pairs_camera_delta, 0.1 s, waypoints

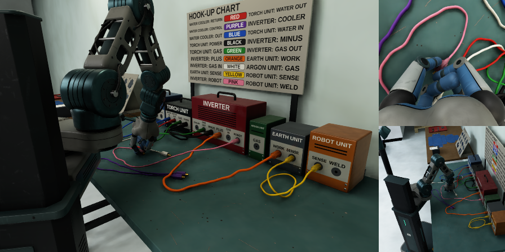R -197 97 1000, -27 79 55, 73 -21 66, 9, tips 0 -13 161, -13 0 129, 0 15 156, 23 0 97. Base. Camera 391, -2 -96 -28

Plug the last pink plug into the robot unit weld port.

position x=+1 y=+2 z=+2 rotation rx=+0.0 ry=+0.4 rz=-0.5 grip=-9 thumb thumb_x=+0 thumb_y=+6 thumb_z=-6 index index_x=+0 index_y=+0 index_z=+0 middle middle_x=+0 middle_y=-9 middle_z=-5 ring ring_x=+1 ring_y=+0 ring_z=+2 | base forward=+0 left=+0 turn_left=+0.0
